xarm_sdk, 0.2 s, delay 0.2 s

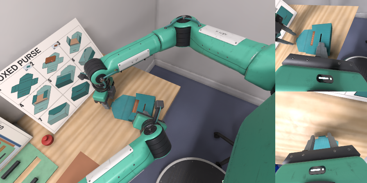R 615 -96 26, 0 0 -100, 31 -95 0, 46. L 433 -114 50, 51 -56 -66, -86 -29 -42, 0. Base. Camera 275 134 645, 34 -46 -82, -85 -52 -6
right.set_servo_cartesian([615.3, -96.0, 25.9, -180.0, -0.2, 18.1])
right.set_gripper_position(354)
left.set_servo_cartesian([433.1, -114.4, 50.0, -147.3, -38.6, -93.5])
left.set_gripper_position(0)
base.move(0.0, 0.0, 0.0)

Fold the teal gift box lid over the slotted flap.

right.set_servo_cartesian([614.2, -97.0, 16.1, -179.9, -0.4, 17.6])
right.set_gripper_position(331)
left.set_servo_cartesian([433.2, -114.3, 46.3, -147.6, -38.4, -93.3])
left.set_gripper_position(10)
base.move(0.0, 0.2, 0.0)
